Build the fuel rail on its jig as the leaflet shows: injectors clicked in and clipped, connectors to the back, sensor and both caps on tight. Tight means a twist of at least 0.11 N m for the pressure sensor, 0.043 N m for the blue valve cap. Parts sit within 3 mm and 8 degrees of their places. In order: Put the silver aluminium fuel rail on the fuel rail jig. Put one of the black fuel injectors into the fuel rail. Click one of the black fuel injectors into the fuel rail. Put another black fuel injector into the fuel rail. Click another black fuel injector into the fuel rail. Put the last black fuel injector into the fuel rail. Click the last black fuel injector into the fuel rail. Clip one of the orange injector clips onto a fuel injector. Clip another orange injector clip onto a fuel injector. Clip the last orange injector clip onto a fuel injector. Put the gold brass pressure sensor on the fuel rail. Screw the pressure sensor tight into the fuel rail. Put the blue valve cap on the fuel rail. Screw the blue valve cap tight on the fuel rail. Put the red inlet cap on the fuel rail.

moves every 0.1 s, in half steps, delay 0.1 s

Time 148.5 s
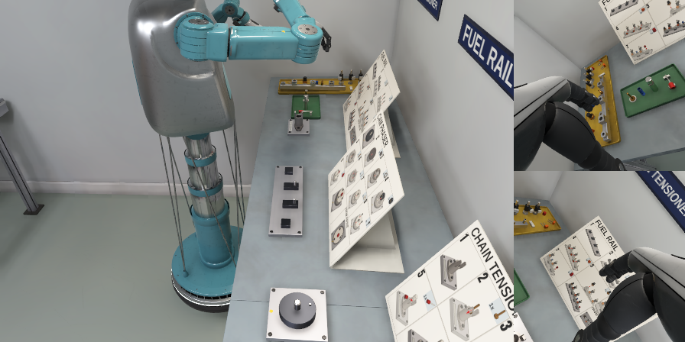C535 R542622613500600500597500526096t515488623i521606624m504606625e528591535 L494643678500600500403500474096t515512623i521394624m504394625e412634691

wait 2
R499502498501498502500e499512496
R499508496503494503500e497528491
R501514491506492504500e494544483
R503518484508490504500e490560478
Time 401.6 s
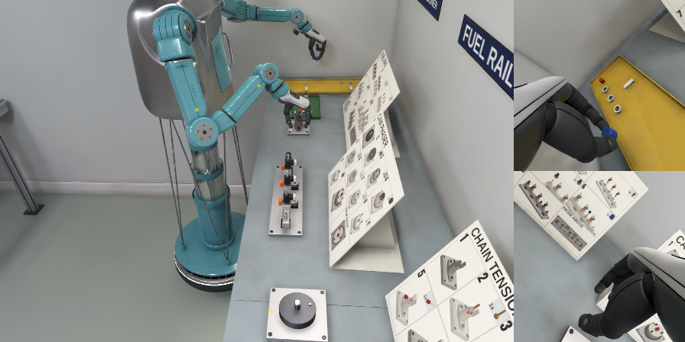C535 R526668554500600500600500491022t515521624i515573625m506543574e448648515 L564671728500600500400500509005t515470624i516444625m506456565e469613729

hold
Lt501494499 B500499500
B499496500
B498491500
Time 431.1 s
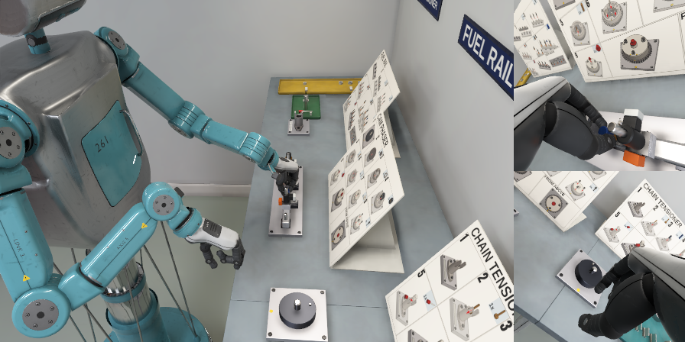C535 R472668400500600500599500489022t515521624i515573625m506543574e393648363 L512690491499600500419499441003t516466624i516440625m507456573e437641523

L501500502499616498500t500491497i501507498m500500497
L500500500497616499500t500489497i501509497m500500497
L500500500498614501500t500488496i502510496m500500497e516442581
L501500502498604501500t500487496i502512496m500500497
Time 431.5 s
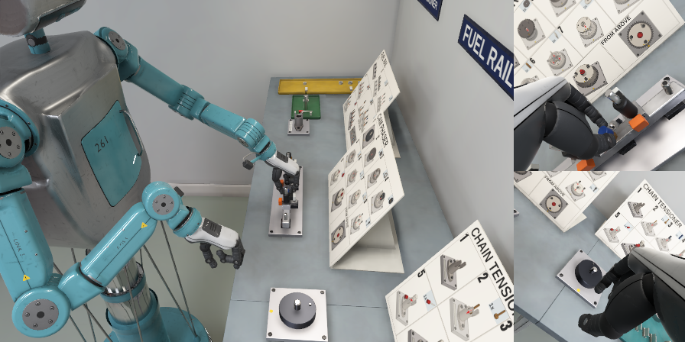C535 R472668400500600500599500489022t515521624i515573625m506543574e393648363 L512690491499600500402499519002t516465624i516441625m507456569e434636543

L501498504498592501500t500486495i502513495m500500497
L501498504497586499500m500500497
L503498503497584499500m500500497
L505498502498582501500m500500497
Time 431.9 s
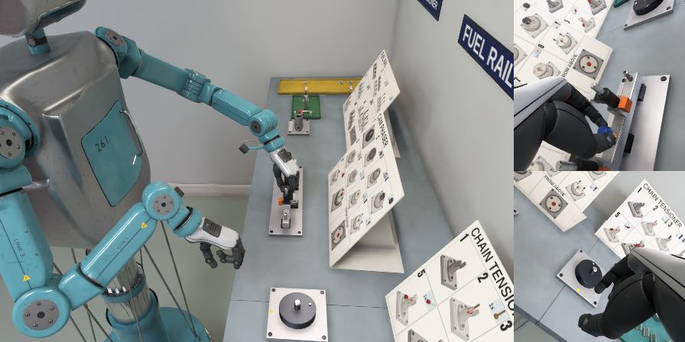C535 R472668400500600500599500489022t515521624i515573625m506543574e393648363 L511690491499600501440499580001t516465624i516441625m507456565e442624551

L504498501498564501500
L504496501497534499500
Li502513496m500499499
hold
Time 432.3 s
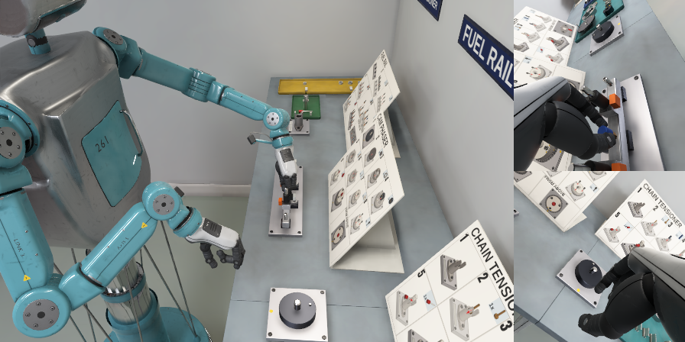C535 R472668400500600500599500489022t515521624i515573625m506543574e393648363 L511690491499600500466500594001t516465624i516441624m507456563e445623547

hold
Lt500493498i501507498
L504496501500494500500t500499500i500500499m500501500
L504498501500466500500t500501500i500499500
L503498501502438499500t500501500i500499500
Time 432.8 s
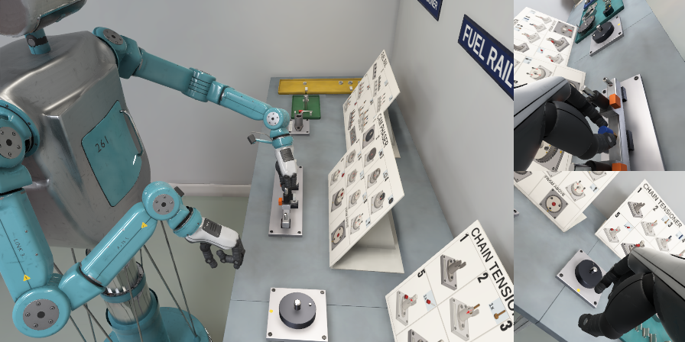C535 R472668400500600500599500489022t515521624i515573625m506543574e393648363 L511690491499600500462500593003t516466624i516439625m507455563e445623548

L500498500500424500500t500502500i500498500
L500498500500420500500
L499500498500418500500
L501500497500412500500
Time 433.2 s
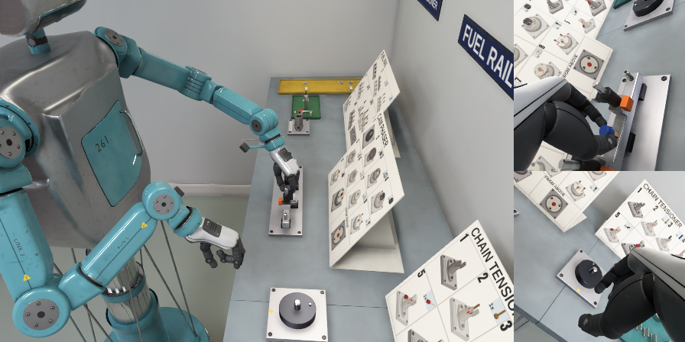C535 R472668400500600500599500489022t515521624i515573625m506543574e393648363 L512690491499600500420499560006t517468624i516437625m507456563e439626552

L502500499500400500500
L502500499502388499500t500501500m500500502
L502500499502384499500t499502500i500499500m500501507
L502500499502384499500
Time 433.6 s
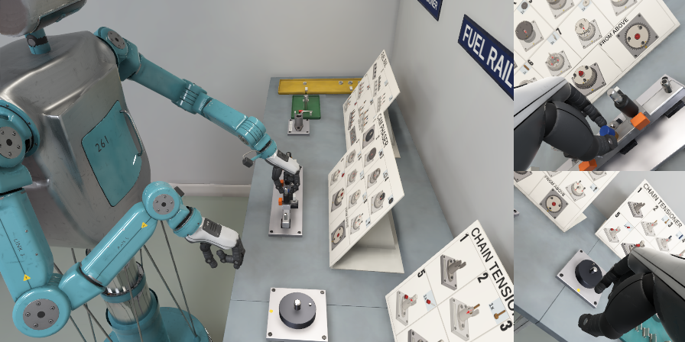C535 R472668400500600500599500489022t515521624i515573625m506543574e393648363 L512689491499600499400499492007t516469624i516437625m507456564e436637539

L501502502502382499500m500500504
L498500501503400501500m499500502
L497500497503444501500m499500502
hold
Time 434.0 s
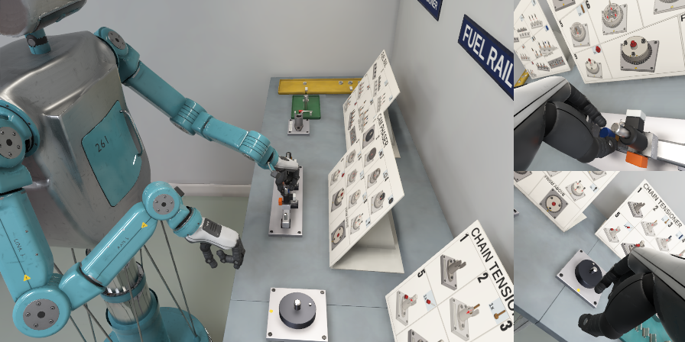C535 R472668400500600500599500489022t515521624i515573625m506543574e393648363 L512689491500600499432499427009t516470624i516436625m506457569e439640521

L498500501503496501500i499500500m500500502
Lt499501500m500500502
Li499499500m500500502
Lm500500502
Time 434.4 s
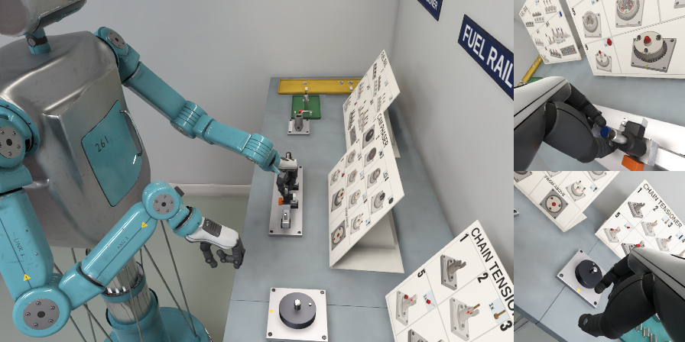C535 R472668400500600500599500489022t515521624i515573625m506543574e393648363 L512689491500600500435500424009t515471624i515436625m506457572e439640520

Lm500499502
Lt500496500i500503500
L500502500500502500500t500495500
Li500504500
Lt500496500i500504500
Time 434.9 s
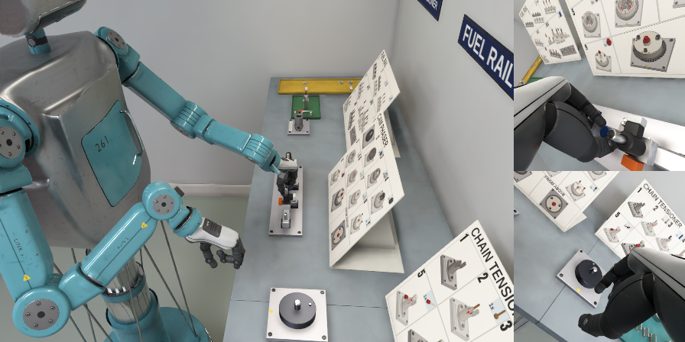C535 R472668400500600500599500489022t515521624i515573625m506543574e393648363 L512689491500600500434500425007t515469624i515437625m506457574e439640520

L501500502500502500500t500501500i500504500
Li500504500
L500502500500518500500t500495499i500503499
L500502500500560500500t501488496i501507497m500500497e487498564
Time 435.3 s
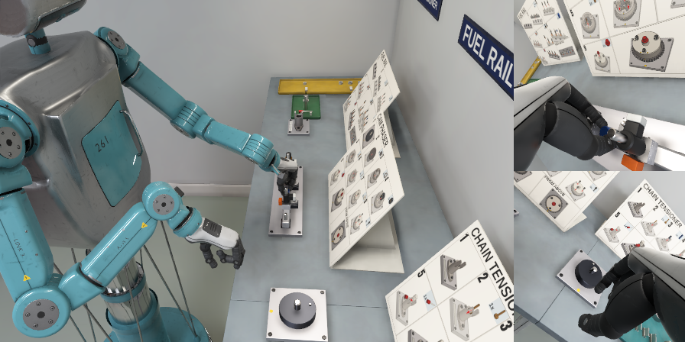C535 R472668400500600500599500489022t515521624i515573625m506543574e393648363 L512689491500600500432500426005t515469625i516440626m506456574e439640522

L500500500498596501500t502482494i502512495
L500500500498612501500i502513495m500500497
L500500500497616499500m500500497e492462603
L500498500497616499500m500500497
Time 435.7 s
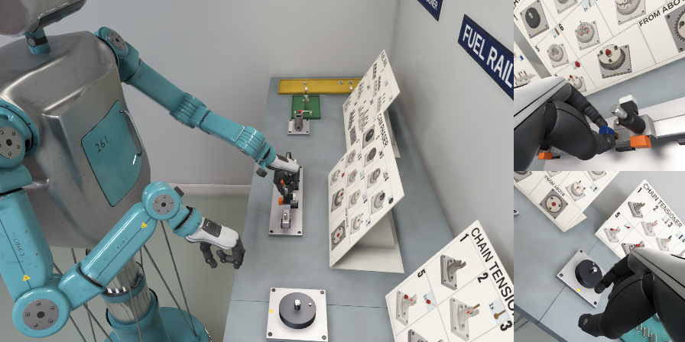C535 R472668400500600500599500489022t515521624i515573625m506543574e393648363 L512690491499600500401499484002t515465624i516441625m506456571e436636542

L500498500498610501500m500500497
L500498500498598501500t501486496m500500497
L500498500497588499500
L500498500497582499500m500500497
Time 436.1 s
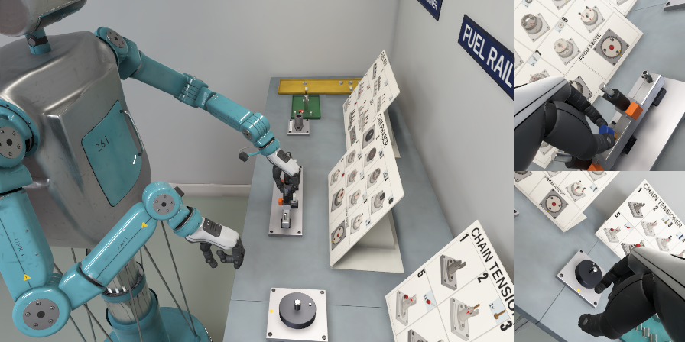C535 R472668400500600500599500489022t515521624i515573625m506543574e393648363 L512690491499600501417499556002t515465624i516441625m506456567e440625552

L503500501498580501500
L503500501498578501500m500500497
L502498499498560501500
L502498499498530501500
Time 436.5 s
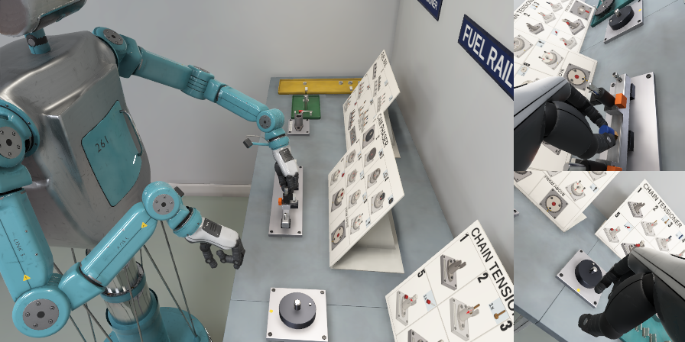C535 R472668400500600500599500489022t515521624i515573625m506543574e393648363 L512690491500600500454500589002t515465624i516441625m507456565e445622549

Lt501486495m500499499
hold
hold
Lt501490497i502509497
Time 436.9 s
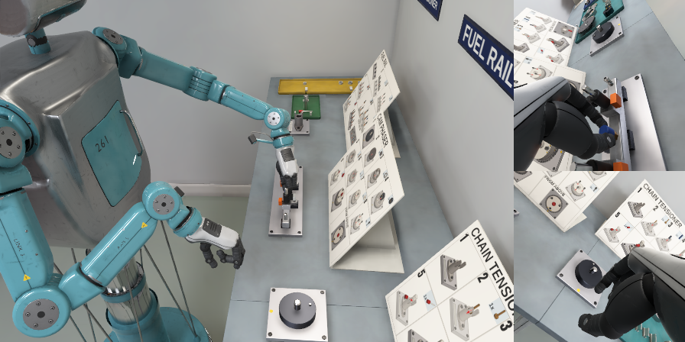C535 R472668400500600500599500489022t515521624i515573625m506543574e393648363 L512690491499600499466500594002t515465624i516441625m507455563e446622547

L500498500500494500500t500497499i500503499e501492508
L500498500502468499500t500501500i500499500e489494523
L500498500502438499500t500501500i500499500e472512529
L500498500500424500500t500502500i500498500e462526524
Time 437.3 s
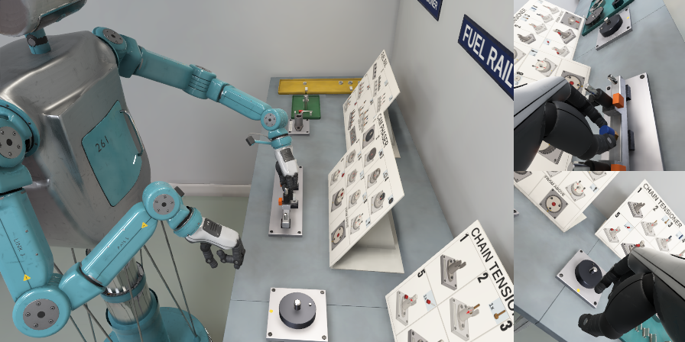C535 R472668400500600500599500489022t515521624i515573625m506543574e393648363 L512690491499600501446499584005t515467624i516439625m507455563e444622550

L498500501498420501500t500502500i500498500
L499500498500418500500
L500500500500412500500
L502500499500400500500t500501500m500501501
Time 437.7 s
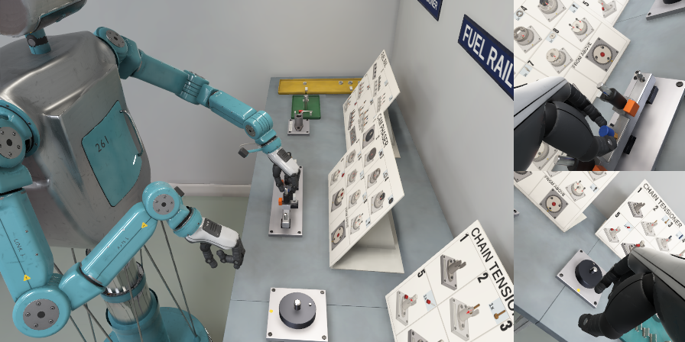C535 R472668400500600500599500489022t515521624i515573625m506543574e393648363 L512689491499600500408499540008t515469624i516437625m507455563e437629550

L503500501502388499500t500502500m500501505
L502500499502384499500i499499500m500500505
L500502500502382499500m500500504
L498502501503382501500i499499500m500502504e521518386
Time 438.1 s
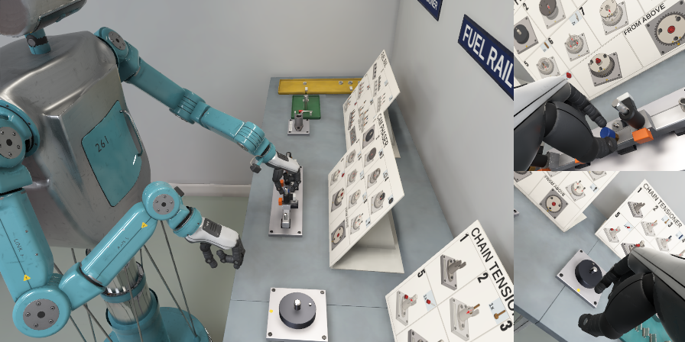C535 R472668400500600500599500489022t515521624i515573625m506543574e393648363 L512689491500600498404499472009t515471624i515436625m507456567e435637539

L497502499503400503500m500502504
L497500499503444501500i500499500m500501504
L497502499503482501500
hold
